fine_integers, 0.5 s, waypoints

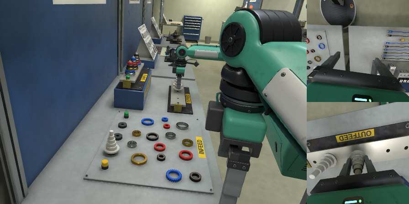R 514 -624 80, -1 0 -100, -16 99 0, 41. L 320 387 293, 0 -1 -100, 0 100 -1, 110. Camera 380 703 537, 19 -90 -40, -97 -24 7
51399,-62356,7958,2500,-31246,49,4089,31961,38691,29337,17,-31415,90,11000

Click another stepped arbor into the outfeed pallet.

51414,-62376,6811,2502,-31243,48,3098,31973,38682,29336,12,-31416,111,11000
